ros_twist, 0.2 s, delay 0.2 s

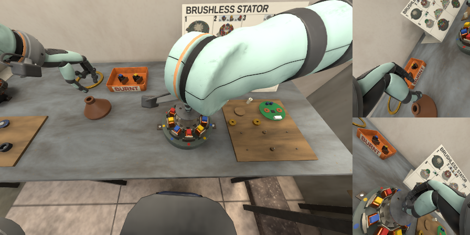R 428 -13 968, 0 -2 -100, 100 -4 1, 12, tips 14 27 104, 20 51 105, 5 52 105. L 466 273 1001, 0 0 -100, -97 26 0, 16, tips 13 -19 104, 13 -59 105, 6 -36 62. Base. Head 3 41. Camera 215 6 1231, 54 4 -84, 6 -100 -1

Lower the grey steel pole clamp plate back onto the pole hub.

right_twist: {linear: {x: 0.002, y: -0.002, z: 0.009}, angular: {x: 0.00, y: 0.00, z: 0.00}}
right_gripper: {position: 0.000}
right_thumb: {thumb_x: 0.000, thumb_y: 0.000, thumb_z: 0.000}
right_index: {index_x: 0.000, index_y: 0.000, index_z: 0.000}
right_middle: {middle_x: 0.000, middle_y: 0.000, middle_z: 0.000}
left_twist: {linear: {x: 0.000, y: 0.000, z: 0.000}, angular: {x: 0.00, y: 0.00, z: 0.00}}
left_gripper: {position: 0.016}
left_thumb: {thumb_x: 0.000, thumb_y: 0.000, thumb_z: 0.000}
left_index: {index_x: 0.000, index_y: 0.000, index_z: 0.000}
left_middle: {middle_x: 0.000, middle_y: 0.000, middle_z: 0.000}
cmd_vel: {linear: {x: 0.000, y: 0.000}, angular: {z: 0.00}}
head: {pan: 0.00, tilt: 0.00}
